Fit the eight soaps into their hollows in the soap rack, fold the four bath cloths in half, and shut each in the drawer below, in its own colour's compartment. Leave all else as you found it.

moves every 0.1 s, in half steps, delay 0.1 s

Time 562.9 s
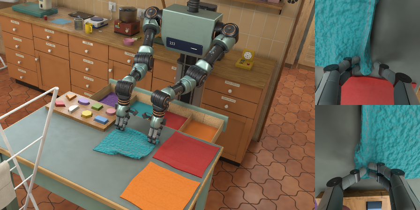C531 R477744595501600498458499409002t500489641i512508643m488508643e498684672 L520745572500600498544501590030t500523645i512476647m488476646e569684638

Rt500498502 Li500498501m500497501
Rt500498502i500502502 Lm500498501
Rt500497502m500502502 Li500499501m500499501
R499498502i500503502 Li500500501m500500501
R499494502t500497501i500502501 L502494501
R499486502i500502501 L502486501i500501500m500501500
R499478502t500498501 L500478500
R497470501t500498501i500507501m500508501 L497470501498500499500i500502499m500502499
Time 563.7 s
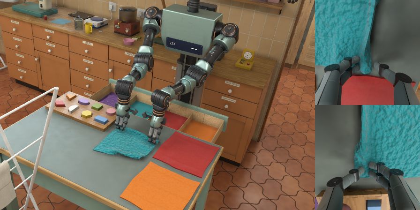C531 R477742594501600498458499409008t500484644i512510645m488509646e498685672 L520744572500600498544501590031t500523645i512475648m488475648e569684638

R495466502t500493501i500512501m500513501 L497468503i500502499m500502499
R491466501498500499500 L497468501
R494472500 L497474501
R497480501m500503500 L497480501m500501500
R499488502 L499488502
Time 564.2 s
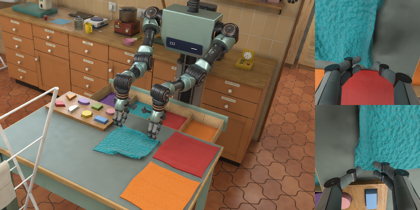C531 R475735594501600497458498409025t500478646i512520647m488520647e498684672 L519737572500600498544502590029t500523645i512477647m488477647e568683638

hold
hold
hold
B503500500
B513499499
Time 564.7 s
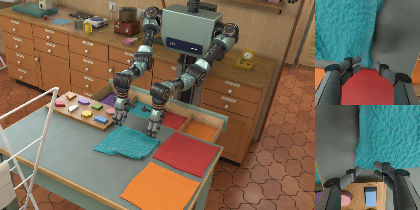C531 R475734594501600497458498409028t500477646i512522647m488522647e497683672 L519735572501600498544502590028t500523645i512477647m488478647e567682637

B526497497
L498502495500500500500 B537496496
B541495496
B537496496
B528497497
